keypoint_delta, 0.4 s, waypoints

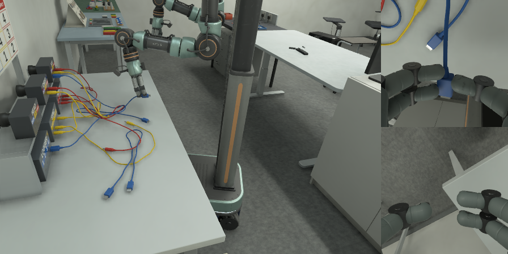R -175 413 1545, -8 100 0, -23 -2 -97, 24, tips 0 -21 129, 12 20 130, -12 20 131. L -174 482 993, 27 94 -20, -13 24 96, 9, tips 0 15 130, 12 -8 131, -12 -13 131. Base. Camera 580, 2 53 85, 100 -5 0

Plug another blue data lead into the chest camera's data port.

R501500500498499495500500504t500500500i500500500m500501500 L505479488481499469463503488t500489494i500509495m500510495 B500500500
